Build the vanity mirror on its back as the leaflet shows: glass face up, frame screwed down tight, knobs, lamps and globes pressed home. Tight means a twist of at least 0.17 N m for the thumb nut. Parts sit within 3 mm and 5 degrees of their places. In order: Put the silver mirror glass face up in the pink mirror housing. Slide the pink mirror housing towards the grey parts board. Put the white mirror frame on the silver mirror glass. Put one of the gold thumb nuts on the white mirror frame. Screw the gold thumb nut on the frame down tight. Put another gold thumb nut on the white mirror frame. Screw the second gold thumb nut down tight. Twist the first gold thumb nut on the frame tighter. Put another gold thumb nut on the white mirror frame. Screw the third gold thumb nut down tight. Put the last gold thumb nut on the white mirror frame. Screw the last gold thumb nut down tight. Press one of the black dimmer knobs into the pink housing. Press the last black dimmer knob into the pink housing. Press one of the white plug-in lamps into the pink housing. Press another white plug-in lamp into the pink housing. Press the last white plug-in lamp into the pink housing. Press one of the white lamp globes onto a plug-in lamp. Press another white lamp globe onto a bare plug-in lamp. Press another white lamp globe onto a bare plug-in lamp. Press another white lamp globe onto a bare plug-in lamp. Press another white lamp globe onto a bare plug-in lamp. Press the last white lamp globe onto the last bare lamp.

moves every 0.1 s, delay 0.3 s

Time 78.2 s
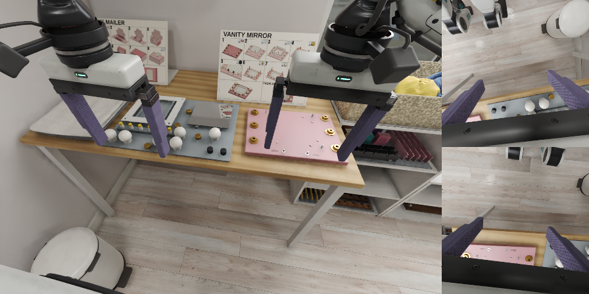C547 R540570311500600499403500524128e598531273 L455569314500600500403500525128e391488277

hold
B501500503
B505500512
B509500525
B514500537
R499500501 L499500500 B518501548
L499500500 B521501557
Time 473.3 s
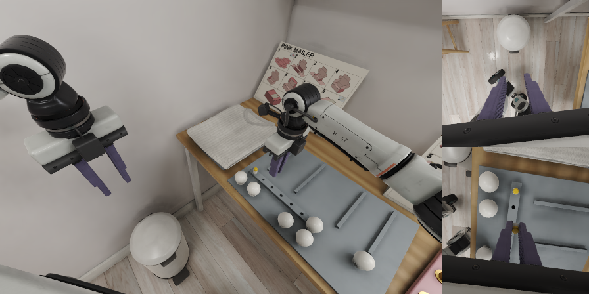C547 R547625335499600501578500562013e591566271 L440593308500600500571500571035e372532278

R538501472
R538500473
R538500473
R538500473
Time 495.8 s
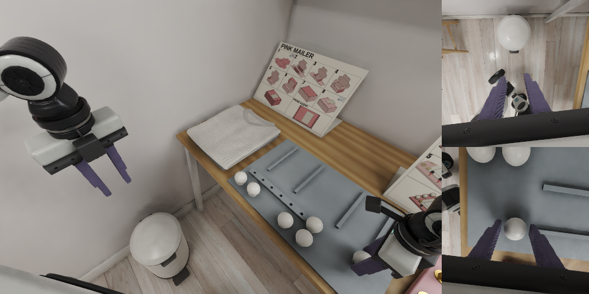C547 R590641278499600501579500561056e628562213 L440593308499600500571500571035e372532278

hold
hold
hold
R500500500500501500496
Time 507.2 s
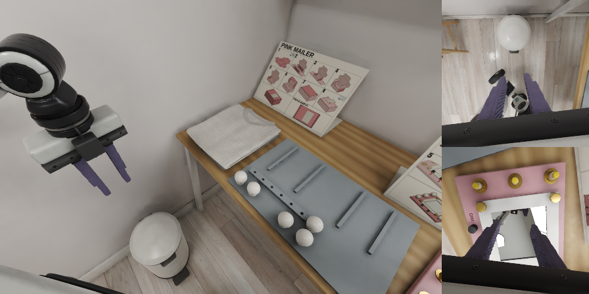C547 R641622251500600500598500521058e628523184 L440592308499600500571500571035e372532278

R459500527500511500500
R459501527500510501504
R460501526500510501500
R460500527500510500500e501533533
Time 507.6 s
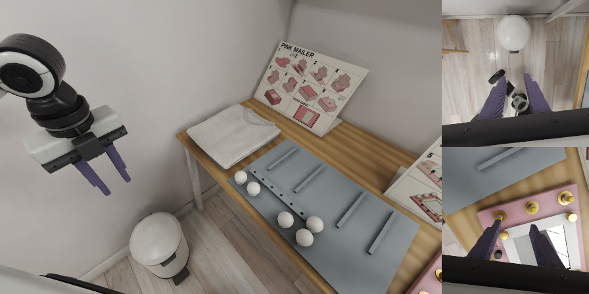C547 R623622263500600501600500505058e631534192 L440592308499600500571500571035e372532278

R460501527500510500500e497532537
R460501527500510500500
R459502526500511500500
R460500527500511500500
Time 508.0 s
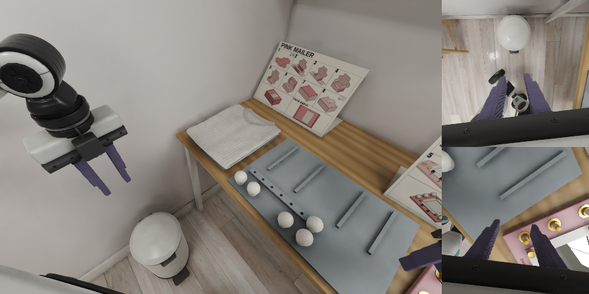C547 R605623275500600501599500490062e632550207 L440593308499600500571500571035e372532278

R460500527500510500503
R459501526501510500500
R459501526501510500500
R463503524500509501494
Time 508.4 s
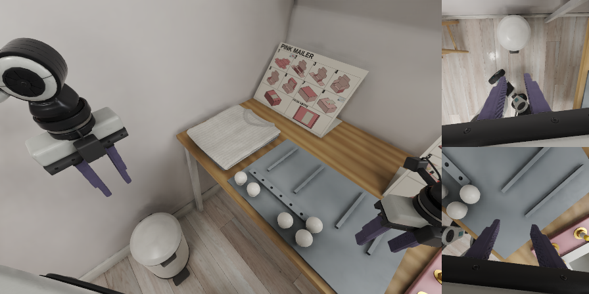C547 R590624285500600500597500476062e628562221 L440594308499600500571500571035e372532278

R468507521500508501500
R478513515501506500500
R490519507
R498521501
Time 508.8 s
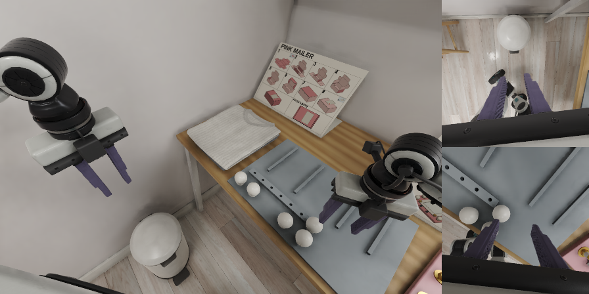C547 R573624297500600500592500461065e618571239 L440594308499600500571500571035e372532278

R500518499
R500515499
R500515500
R500514500
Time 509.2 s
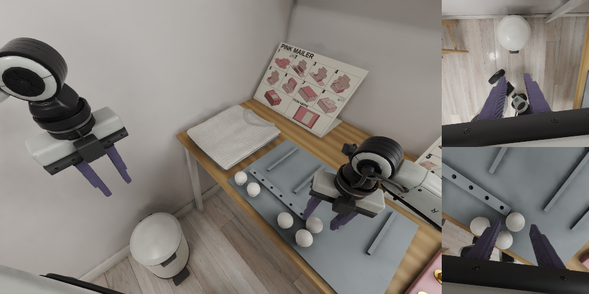C547 R567633301500600501590500456059e613576242 L440594308499600500571500571035e372532278

R500510500
R500506501
hold
R500500500
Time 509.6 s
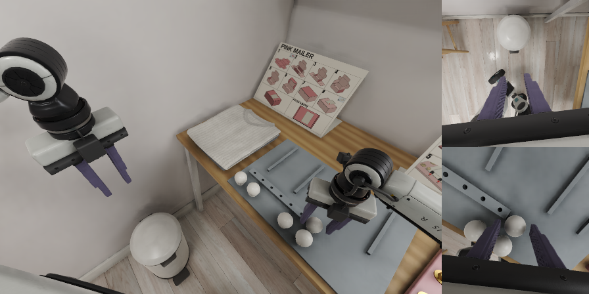C547 R567639301500600501590500456059e613577241 L440594308499600500571500571035e372532278

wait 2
R500501500500500500497
R500502500500500500493
R500502500
hold
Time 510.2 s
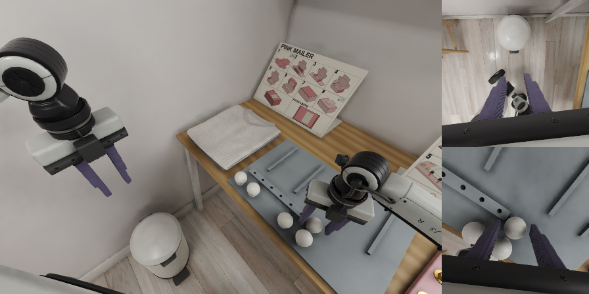C547 R567640301500600501590500457059e613577241 L440594308499600500571500571035e372532278

R500501500
R500501500500500500496
hold
R500500500500500500496
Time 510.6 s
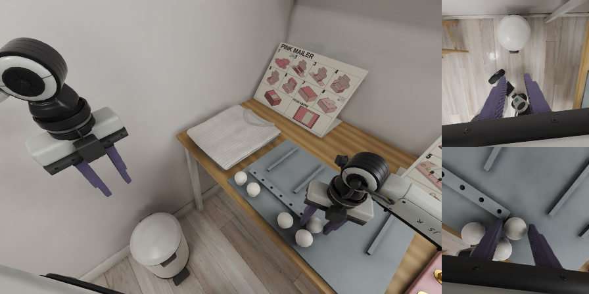C547 R567641301500600501590500457052e613578241 L440594308499600500571500571035e372532278

hold
R500499500500500500460
R500500500500500500460
R500500500500500500490
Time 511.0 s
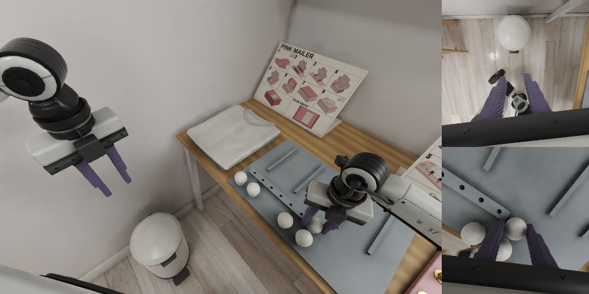C547 R567641301500600501590500457044e613578241 L440594308499600500571500571035e372532278

R500500500499500500490
R500500500500500500490
hold
R501500500500500500500
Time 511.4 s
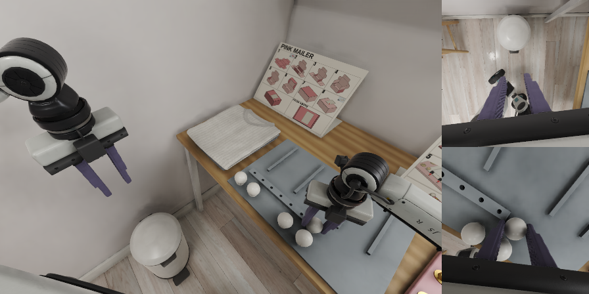C547 R567641301500600501590500457042e613578241 L440594308499600500571500571035e372532278

hold
hold
hold
R500494500
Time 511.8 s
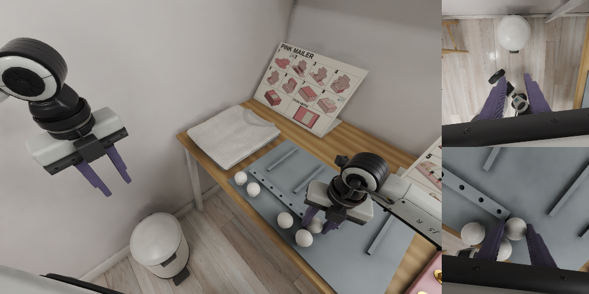C547 R567641301500600501590500457042e613578241 L440594308499600500571500571035e372532278

R500487500
R500481500
R500476500
R501474499
R503474497
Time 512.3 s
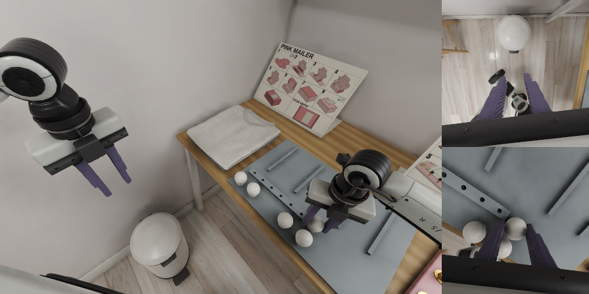C547 R567637301500600501590500457042e613576242 L440594308499600500571500571035e372532278

R511478490499497500500
R520483482499494500500
R528491475500491500500
R534497471500490500500
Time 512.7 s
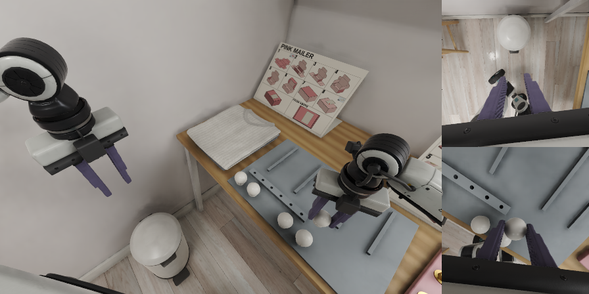C547 R568626300500600501590501457042e616572242 L440594308499600500571500571035e372532277

R536500469499489500500
R536500468499489500500
R536500468499490500500
R535500469500490500500
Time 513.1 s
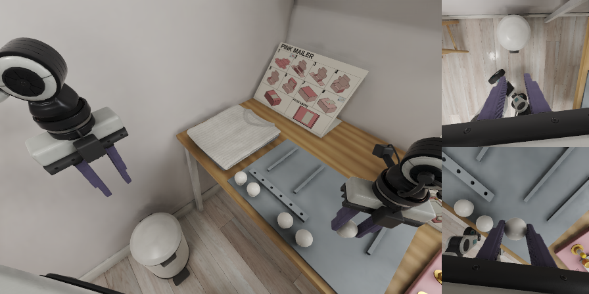C547 R579622290500600501595500468042e624567230 L440594308500600500571500571035e372532278

R535500469500489500500
R536500469499489500500
R536500469499490500500
R536500469500490500500
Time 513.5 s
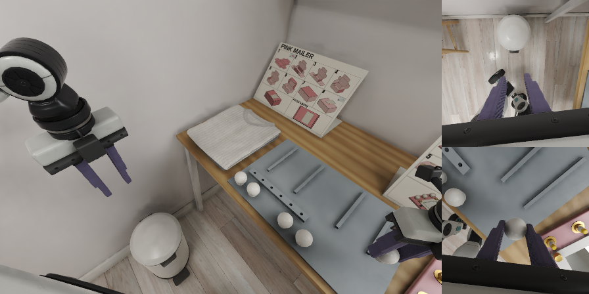C547 R595622276500600501599500484041e631554209 L440594308500600500571500571035e372532277

R535500468500489500500e492457467
R535501468500489500500e489462472
R536500469500489500500
R536499469500489500500
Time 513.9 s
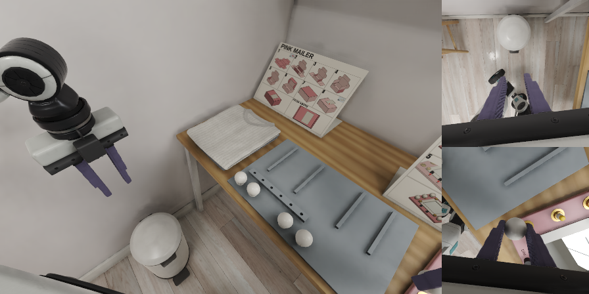C547 R610622262500600500600500501041e631534192 L440594308500600500571500571035e372532277

R536500469500490500500
R536500469499490499500
R536500468499489499500
R535501468500489500500
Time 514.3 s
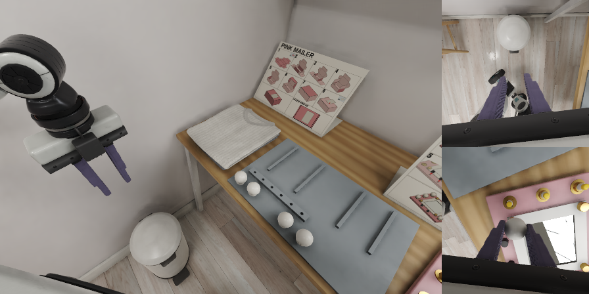C547 R628622246499600501598501519041e624515180 L440593308500600500571500571035e372532278

R536501468500489500500
R537500468499489499500
R536499469500489500500e496502490
R536499468500489500500e497505490
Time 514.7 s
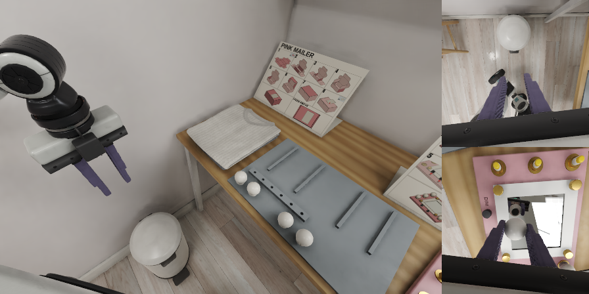C547 R642622233499600501594500533041e621510176 L440593308500600500571500571035e372532278

R536500468500489499500
R535501469499489499500
R532502472499490500500
R527505477499491500500
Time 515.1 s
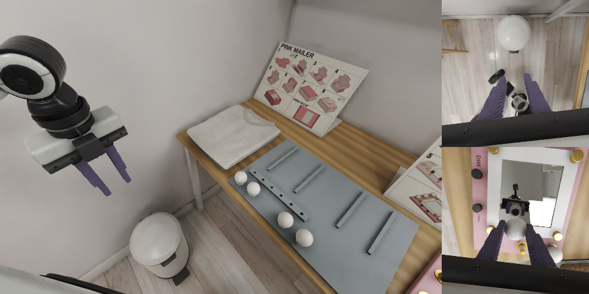C547 R660622217499600501587500550041e619511171 L440593308500600500571500571035e372532278

R516508487
R505509496500498499500
hold
R500502500
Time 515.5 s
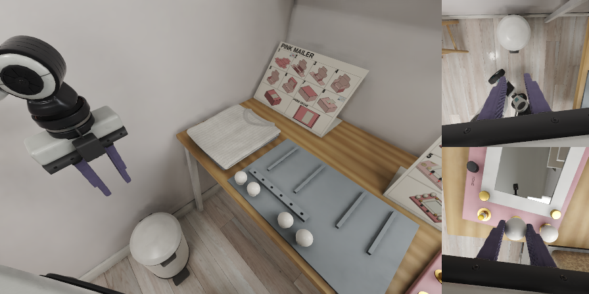C547 R672623206499600500580501561041e620515171 L440593308500600500571500571035e372532278

hold
hold
R500502501
R500505501
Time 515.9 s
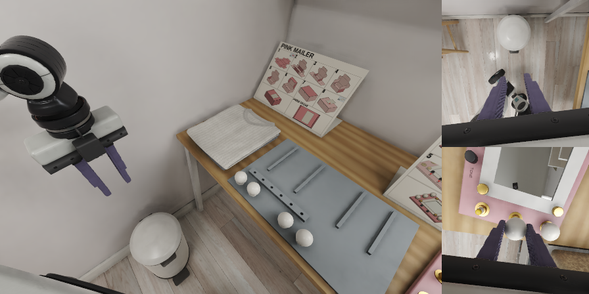C547 R673626205500600500578500562041e621516172 L440593308500600500571500571035e372532278

R500509500
R500511499
R500511500
R500511501
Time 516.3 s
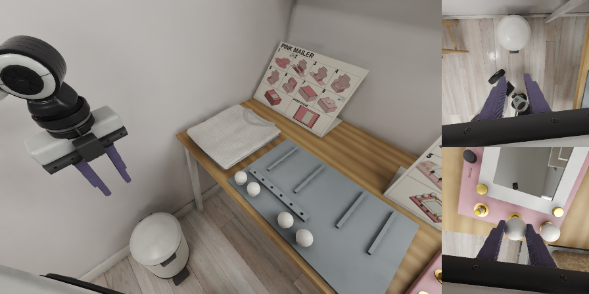C547 R673627205500600500578500562041e621516172 L440593308499600500571500571035e372532278

R499509500
R500506500
R500505500
R500505500
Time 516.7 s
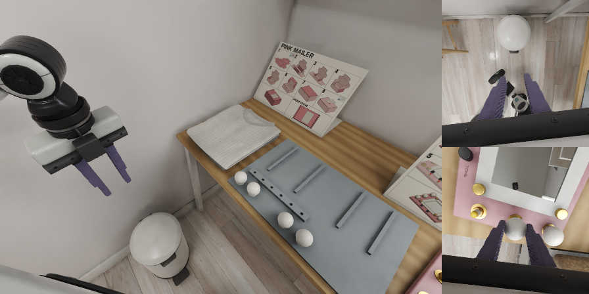C547 R673632205499600500578500562041e623519174 L440593308500600500571500571035e372532278

R500504500
R500503500
hold
hold
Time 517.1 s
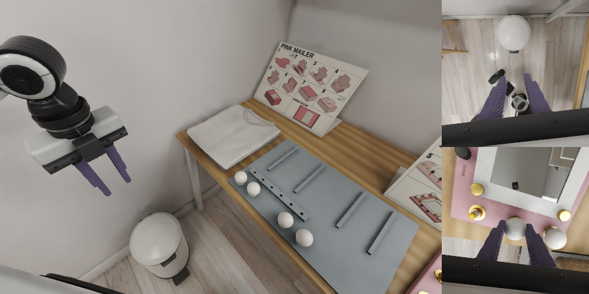C547 R673635205500600500578500562041e623520175 L440593308499600500571500571035e372532278

hold
R500501500
R500503500
R500504500
R500504500
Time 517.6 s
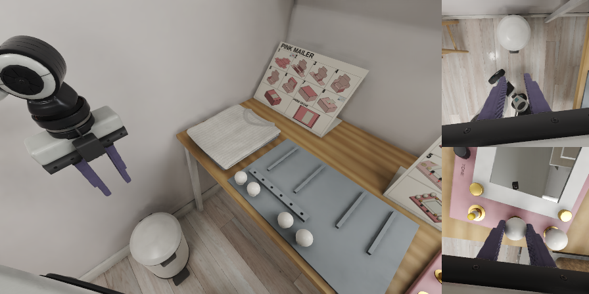C547 R673635205500600500578500562041e623520175 L440593308499600500571500571035e372532278

R500505500
R500505501
R500506501
R500507501
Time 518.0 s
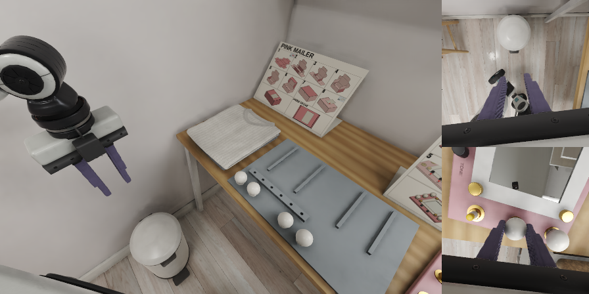C547 R673637205500600500579500562041e624521175 L440593308500600500571500571035e372532278

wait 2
R500505501
R500504501
R500502501
R500501501
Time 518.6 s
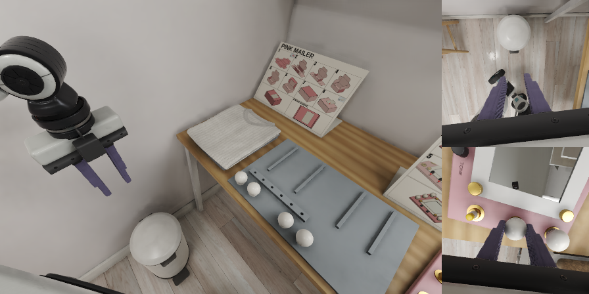C547 R674637205500600500579500562041e625521176 L440593308500600500571500571035e372532278

R500500501
R500499501
hold
R500498501
hold
hold
R500498501500500500515
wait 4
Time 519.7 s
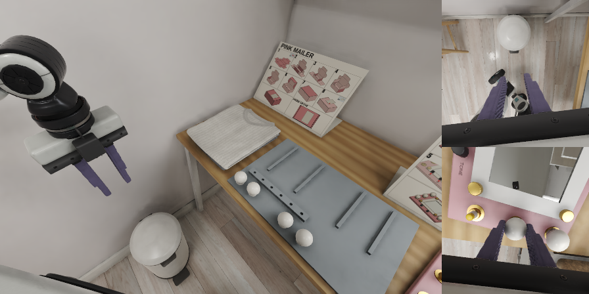C547 R673637205500600500579501562041e624521176 L440593308499600500571500571035e371532278

hold
R500497499
R499491499
R499484499
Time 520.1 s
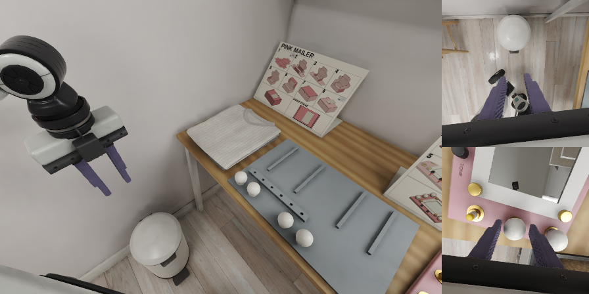C547 R673636205500600500579500562056e624521175 L440593308499600500571500571035e372532278

R500478500
R496476504e492491490
R487477509
R477483516
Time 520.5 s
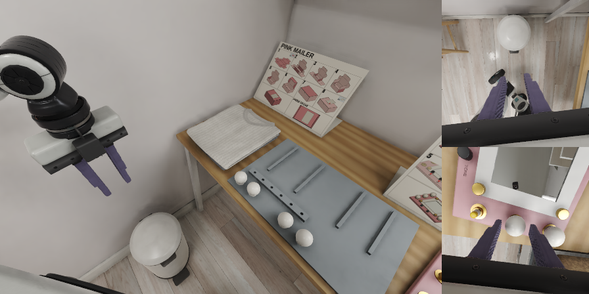C547 R673629205500600500579500562056e622517173 L440593308499600500571500571035e372532278

R468493522
R462499528
R460501529
R460501529501500501505
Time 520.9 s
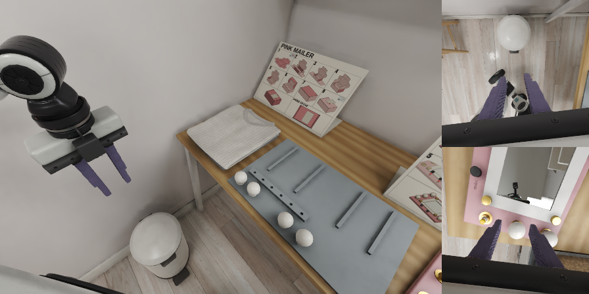C547 R664622212500600500578500562056e618512170 L440593308499600500571500571035e372532278

R460501530
R460500530e505503506
R459501530500500500497e507507507
R459501530
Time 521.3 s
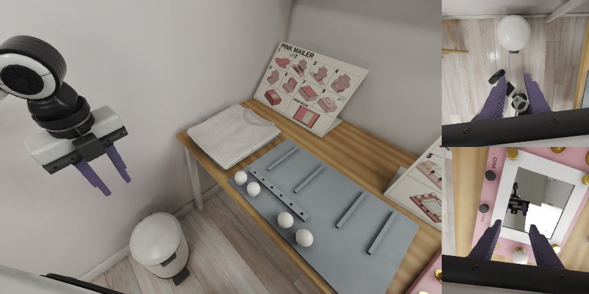C547 R646622226500600500578500562061e619509173 L440593308499600500571500571035e372532278

R460501528
R460501528
R460501528
R460501528
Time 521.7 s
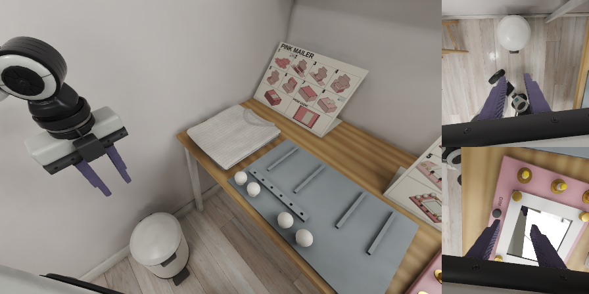C547 R628623239500600500578500562061e622513177 L440593308499600500571500571035e372532278

R460500529
R460500529
R461500529
R461500529500500501505
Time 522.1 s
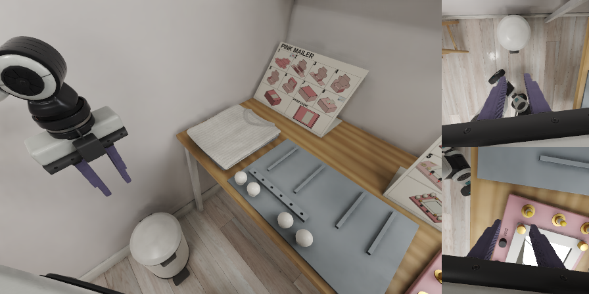C547 R613623250500600500578500562058e627521183 L440593308499600500571500571035e372532278

R460501529
R460501529
R461501529e492543548
R461501529500500500497
